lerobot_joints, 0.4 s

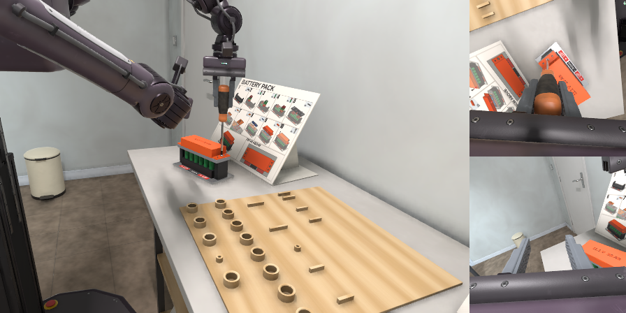R joints 57 78 -94 120 -5 44 65, 361 -81 251, 0 100 -9, 97 -2 -26, 52. L joints 118 -8 -128 74 -57 37 -112, 523 -50 235, 0 2 -100, -97 26 0, 29. Torso joints 842. Base. Camera 326 -893 389, 26 91 -34, 97 -26 5
{"right_j1.pos": 56.9, "right_j2.pos": 77.8, "right_j3.pos": -93.7, "right_j4.pos": 120.1, "right_j5.pos": -4.6, "right_j6.pos": 44.4, "right_j7.pos": 65.0, "right_grip.pos": 47, "left_j1.pos": 117.9, "left_j2.pos": -8.3, "left_j3.pos": -128.0, "left_j4.pos": 73.7, "left_j5.pos": -56.9, "left_j6.pos": 37.3, "left_j7.pos": -111.5, "left_grip.pos": 26, "t1.pos": 842.0, "forward.pos": 0.0, "left.pos": 0.0, "turn_left.pos": 0.0}

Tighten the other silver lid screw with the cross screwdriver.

{"right_j1.pos": 56.9, "right_j2.pos": 77.8, "right_j3.pos": -93.7, "right_j4.pos": 120.2, "right_j5.pos": -4.6, "right_j6.pos": 44.3, "right_j7.pos": 65.0, "right_grip.pos": 47, "left_j1.pos": 119.0, "left_j2.pos": -8.5, "left_j3.pos": -129.0, "left_j4.pos": 74.5, "left_j5.pos": -55.3, "left_j6.pos": 38.1, "left_j7.pos": -133.0, "left_grip.pos": 0, "t1.pos": 842.1, "forward.pos": 0.1, "left.pos": 0.0, "turn_left.pos": 0.0}
